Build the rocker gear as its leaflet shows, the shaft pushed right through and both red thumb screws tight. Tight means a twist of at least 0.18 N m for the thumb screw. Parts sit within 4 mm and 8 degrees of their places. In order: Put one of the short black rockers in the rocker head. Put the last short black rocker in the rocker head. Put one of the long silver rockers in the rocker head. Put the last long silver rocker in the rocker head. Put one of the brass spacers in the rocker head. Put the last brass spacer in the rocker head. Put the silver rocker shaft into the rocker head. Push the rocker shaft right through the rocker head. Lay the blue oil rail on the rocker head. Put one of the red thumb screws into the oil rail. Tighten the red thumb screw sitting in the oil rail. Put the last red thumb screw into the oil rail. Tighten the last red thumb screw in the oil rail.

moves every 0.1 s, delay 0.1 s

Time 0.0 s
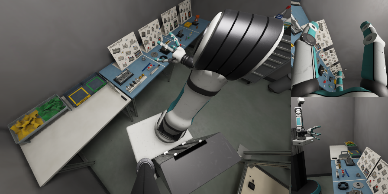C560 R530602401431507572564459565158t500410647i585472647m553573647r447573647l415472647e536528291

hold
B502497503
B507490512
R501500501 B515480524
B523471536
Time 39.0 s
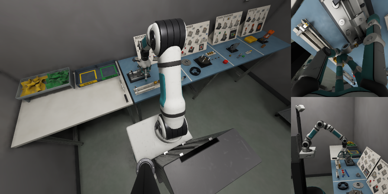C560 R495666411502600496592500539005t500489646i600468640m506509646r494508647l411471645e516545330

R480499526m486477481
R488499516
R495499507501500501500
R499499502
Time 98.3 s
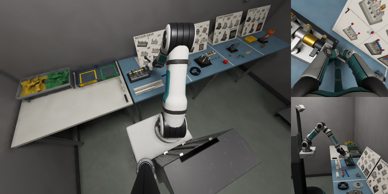C560 R506677438469574559595526518014t500489645i506498642m508509646r483513644l477497646e527551337

Rt500480501i521493504r498509503l495494501
Rt500483501m507512502r499509502l496494501
Rt500484502m503505501r502505501
Rt500486503m501501500r502502500l500499500
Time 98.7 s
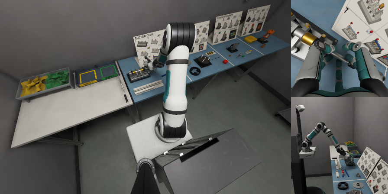C560 R507676438469574559595526518038t500476643i525492646m516523646r481523647l472491647e527550337

Rt500486504r502500500l501501500
R498500498t500486505r501499500
hold
R498501499t500487506
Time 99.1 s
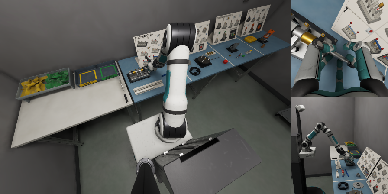C560 R507676438468574559595526518040t500473644i527491646m517523646r484523647l473491647e527551337

R498501499t500487506
R498501499
R498501500
R498501500
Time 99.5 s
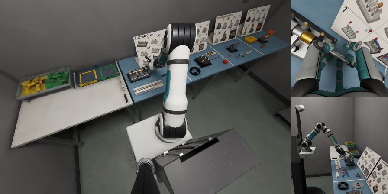C560 R508676439468574559595526518041t500471646i527491646m517523646r484523647l473491647e528551338

R499499498t500489504
R502495495
R505490493t500502500i497501500m498498500r502497500l503501500
R510487492t500510498i496501500m498497500r503496500l505501500
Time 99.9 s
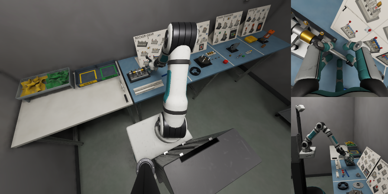C560 R509675438468575559595526518044t500466649i527491646m517523646r484523647l473491647e529550336

R518488496t500511498i496501500m498497500r503496500l505501500
R527492502501501499500t500508499i496502500m498496500r503495500l505502500
R533496506t500506499i496502500m498496500r503495500l505502500
R535499508501501498500t500506500i495502500m497497500r503495500l505502500
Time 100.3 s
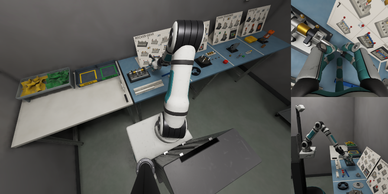C560 R520671438470574560595525518028t500479647i522493647m514518646r488517647l479493647e533548334

R531502509501502497500t500505500i495501500m497497500r503495500l505502500
R525505510501502497500t500505500i495501500m497497500r503495500l505502500
R516509511501501498500t500506500i495501500m497496500r504495500l506502500
R506512512t500505500i495502500m497496500r504495500l506502500
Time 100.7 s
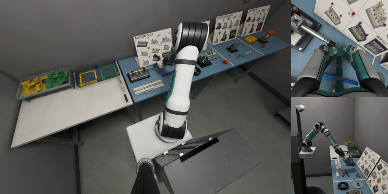C560 R530673442473575561596522516017t500484647i517494647m511515647r491512647l484495647e537550336

R500511510t500505500i495502500m497496500r503496499l505502499
R498507507i495502500m497496500r502498499
R499503503m497496500
hold
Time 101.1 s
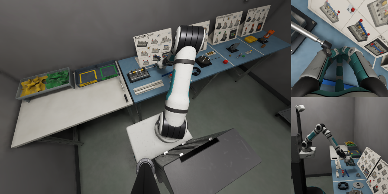C560 R531678446473574561596521516008t500489647i512497648m508511647r494509647l488497647e538555341

Rt500501499m498497499
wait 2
R498499498
R495499497
R491499495
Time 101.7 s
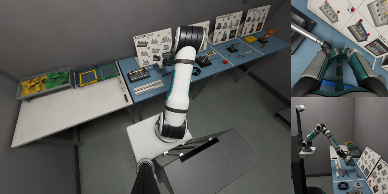C560 R530678446474574561596521516007t500489647i512497648m507510648r493509647l488497647e537555341

R487499494
R485499493
R484499492
R484499492
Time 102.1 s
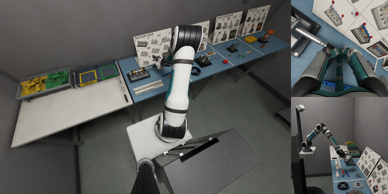C560 R525678444474574561596521516007t500490647i512497648m507510648r493509647l488497647e534553340

R484499492
R484500493
R483500493
R484499492
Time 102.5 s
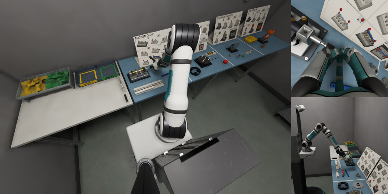C560 R518678441474574561596521516007t500490647i512497648m507510648r493509647l488497647e532552339

R484498493
R486499494
R489500494
R492500495
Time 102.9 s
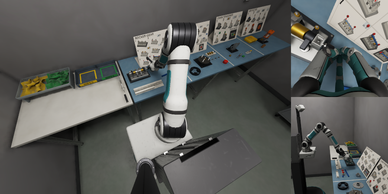C560 R512678439474574561596521516007t500490647i512497648m507510648r493509647l488497647e528550337

R495499497
R496500497i498500499
R496500497
Rt500498501
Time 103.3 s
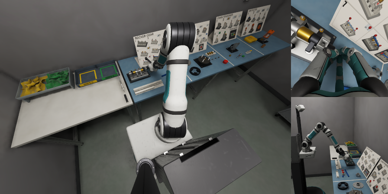C560 R509678437474574562596521516006t500492646i512497648m507510648r493510647l488497647e527550337

hold
Rt500496502
hold
Rt500495502
R499500499
R503498500500500499500t500495503
R510493500500499498500t500495503
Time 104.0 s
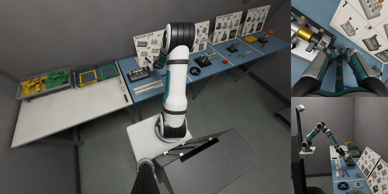C560 R510677437474574561596521516006t500491646i512497648m507510648r493510647l488497647e527550337

R518487500499498498500t500496502
R525479498498498497500t500500499
R527474495497497496500t500502499
R524476494498498497500
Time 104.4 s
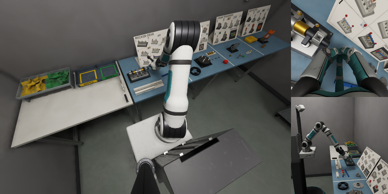C560 R518671437475577559597517518008t500488647i512496648m507510647r493510647l488496647e531546332

R518483495498498497500
R510490497
hold
R501499499
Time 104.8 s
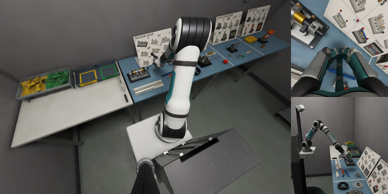C560 R524665436476579557597515520008t500489647i512496648m507510647r493510647l488497647e533543329

hold
hold
Rt500496501i504499502m502502501r498503501l496498502
Rt500475507i528491507m514519507r485520507l468489508
Rt500450506i564479503m529540506r469543506l430477501
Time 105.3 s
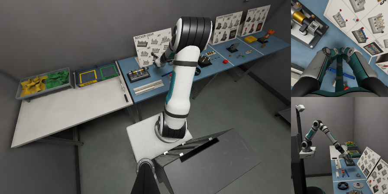C560 R524665436476579557597515520012t500486648i514496649m508511648r492511648l486496648e533543328

Rt500440501i587471485m536550501r460554499l415472486
Rt500449493i572476476m532545493r470541495l433478478
Rt500468492i539487480m521529492r481526492l463488480
Ri515495489r491512495l483495487
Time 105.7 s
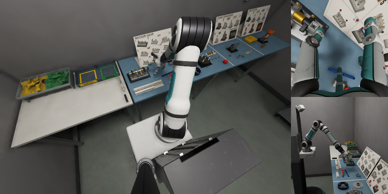C560 R524665436476579557597515520143t500419650i600467639m546564651r453564651l399467639e533543328

Rt500495498i509497493
hold
R501499499t500505500m499499499r500500499l498499497
R502499499499501501500t500510500i501500499m497496500r503496500
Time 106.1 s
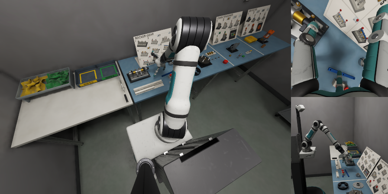C560 R524665436476579557597515520158t500411647i612463630m553573647r447572647l388464630e533543328

R504499500497503501500t500512500m495493500r505494500
R506499500495505502500t500510500m495492500r506492500
R508500500493507503500t500507499m494492499r506492499
R510500500492509503500t500505499m494492499r506492499
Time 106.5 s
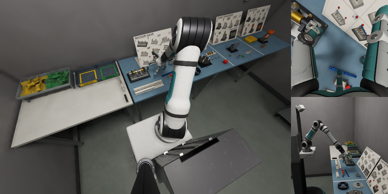C560 R526665436477581553597518514140t500425647i611464631m547564647r454564647l391465633e533543329

R510500501492510503500t500504500m494492500r506492500
R510500501492510503500t500505500m494492500r506492500
R511499501492510503500t500506500m493491500r506491500
R511499500492510503500t500507500m493491500r507491500
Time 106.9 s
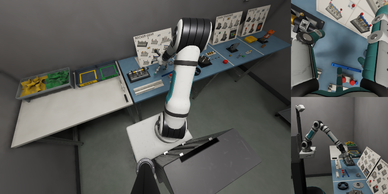C560 R531666436481587546597523498119t500431647i611464631m539554647r461554647l391465633e534545330

R511500500492510502500t500507500m493491500r507490500
R511500501492511502500t500507500m494491500r506491500
R511500501492511502500t500508500m497496500r503496500
R511500500492510501500t500508500m498496500r502497500
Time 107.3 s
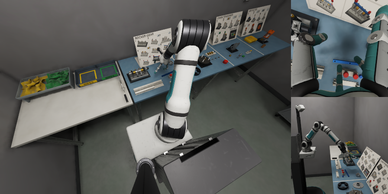C560 R535666436484591538595525479095t500440646i611464631m531543647r469543647l391465633e535546332

R510500500493510501500t500504500
R510499501493511501500t500505500
R510499501493511501500t500502500m498498500r501498500
R510500500493511501500t500509499i500501500m495493499r505493499l498499498
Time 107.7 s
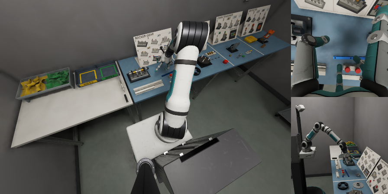C560 R540666437488595530590523462088t500447647i611464631m530541647r470542647l391465633e536549335

R510500500493511500500t500502500i502499498m499500500r500499500l496499496
R510500501493511500500i503499497m501502500r499501500l498499498
R510500501493511500500
R511500501493511499500
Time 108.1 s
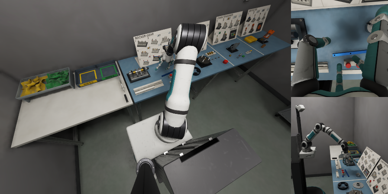C560 R545667437492598520581518444084t500450646i611464631m529540647r471540647l392465634e537552339

R511501500493511499500
R510503500494511499500l496499496
R510505501494511499500
R510508501494511498500
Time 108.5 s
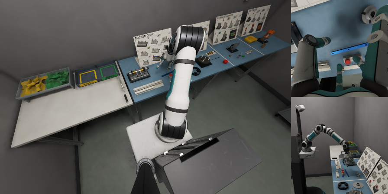C560 R549668437495599512572512431085t500450647i611464631m529541646r470540646l392465633e538555341

R511510500494511498500
R510512500494511498500
R510514500494511498500
R509516501494511498500
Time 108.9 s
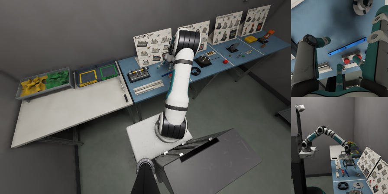C560 R554673438499600503559503419085t500450647i611464631m529541646r470540646l392465634e540562346

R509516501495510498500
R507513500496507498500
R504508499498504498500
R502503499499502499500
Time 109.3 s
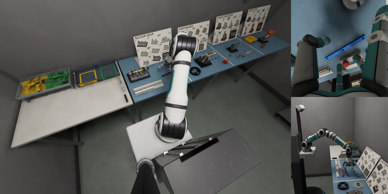C560 R557680438502600496548495413085t500450647i611464631m529541646r470540646l392465634e541569351

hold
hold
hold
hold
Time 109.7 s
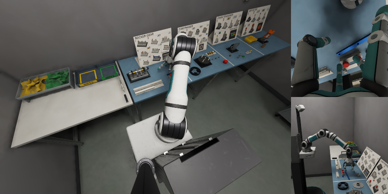C560 R558681438503600495547494412085t500450647i611464631m529541646r470540646l392465634e541570352

R502499499501500500500t500503500i502499498m498497500r502498500l495499495
R506499499t500507500m496495500r504495500
R512498499t500509496m494492496r506492496
R516499499501501500500t500511492i501500499m494491492r507491492
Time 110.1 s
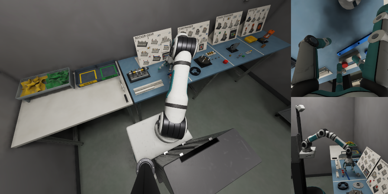C560 R559680438503600496547495412076t500454646i612463630m527537646r473537646l392465633e542570352

R519499500501501501500t500511489m494491489r507491489
R519499500501500501500t500510490m494492490r506492490
R520499499t500510494m494492494r506492494
R520499499502500500500m494491497r506492497
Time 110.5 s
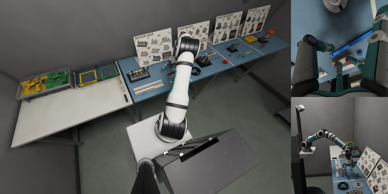C560 R567681438501600497547496412048t500468634i611464631m519526634r481526634l392465633e545571352

R519499499t500504499m496495499r504495499
R519499499t500502500m497496500r503496500
R517500499501501501500t500503500m498498500
R516502499t500504500r501498500
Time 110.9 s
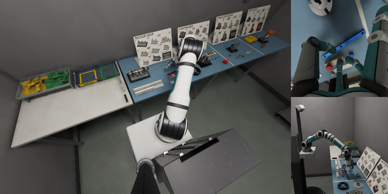C560 R576681439501600498547498412033t500474633i611464631m514519633r486519633l392465633e549573351

R512503499501500500500t500497499m498497498r502497498l496498496
R509504499t500502500m500499500r500499500
R507506499501500500500
R506506499
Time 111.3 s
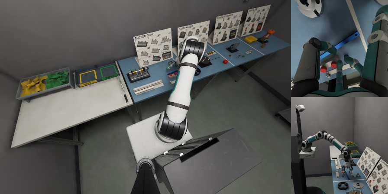C560 R581683439500600499546499411029t500476633i611464631m513517632r487517632l391464632e552575352

R504504499l496499496
R503502499
hold
hold
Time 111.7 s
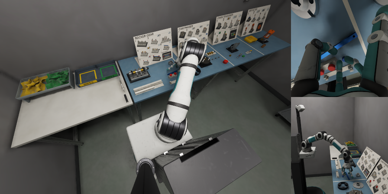C560 R583685439500600500546500411028t500478633i611464631m513517633r487517633l390464632e554577352

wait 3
R499498499
hold
R499498499
hold
hold
R499501500
R500505502
R500510504
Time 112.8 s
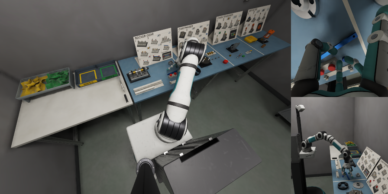C560 R583685439500600500546500411028t500478633i611464631m513517633r487517633l390464632e553577352

R500513505
R500513504
R500513502
R500511500501500500500
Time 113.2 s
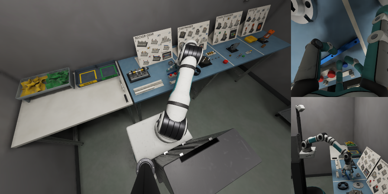C560 R583690441500600500546500411028t500478633i611464631m513517633r487517633l390464632e554582355

R500509499
R500505499
R499503499
hold
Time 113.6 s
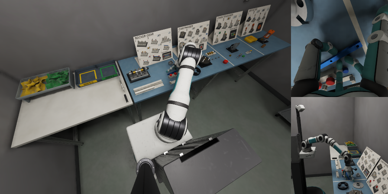C560 R583695442500600500546500411028t500478633i611464631m513517633r487517633l390464632e554585356

hold
R500499499
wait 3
Rt500504500m498497500r503497500l497499497
Rt500505500m497496500r503496500
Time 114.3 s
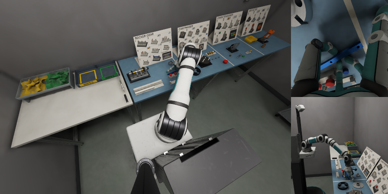C560 R583695442500600500546500411028t500478633i611464631m513517633r487517633l390464632e554585356

Rt500505500m497496500r503496500
Rt500505500m497496500r503496500
Rt500505500m497496500r503496500
Rt500505500m497496500r503496500
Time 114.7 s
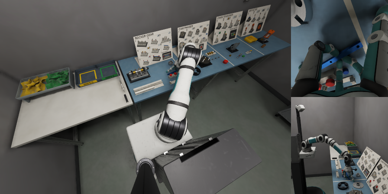C560 R583695442500600500546500411015t500485633i611464631m509512633r491512633l390464632e554585356

Rt500501498m499499498r501499498
Rt500503496i499500500m498497496r502497496l499500499
Rt500505495i496501503m497496495r503496495l502501502
Ri494502505l505502504
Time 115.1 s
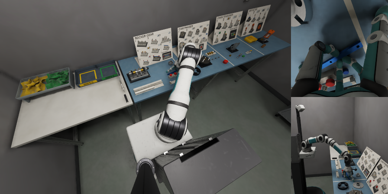C560 R583695442500600500546500411013t500485632i608465634m508512632r492512632l391465633e554585356

Ri495502504m498496497l506502505
Ri495502504r501495497l507502505
hold
Ri496501503l506502505
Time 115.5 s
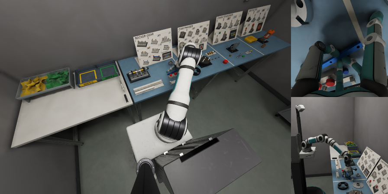C560 R583695442500600501546501411013t500486632i604467637m508512632r492512632l394466636e554585356

hold
hold
R499499498
R499498498
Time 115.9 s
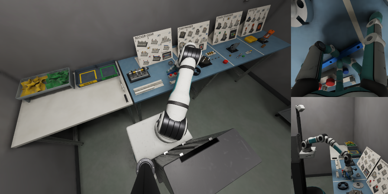C560 R583695442500600501546501411013t500486632i603467638m508512632r492512632l395466636e554585356

R500495498m500495497
R500491498
R500484498
R499479499
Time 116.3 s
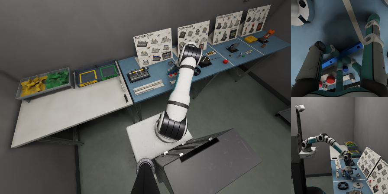C560 R583691441500600501546500411013t500486632i599468640m508512632r492512632l399468640e554582355

R499476499
R500479499
R500485499
R500491499
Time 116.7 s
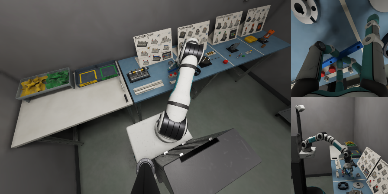C560 R583684442500600501546500411013t500486632i599468640m508512632r492512632l400468640e554578353

hold
Rm500495498r500494497l501500501
hold
hold
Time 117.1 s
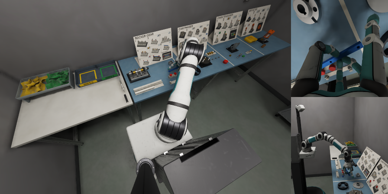C560 R583683442500600500546500411013t500486632i599468640m508512632r492512632l400468640e554578353

R498494498501499500500
R495488498502497500500
R489480497504492499500
R483476495507487498500
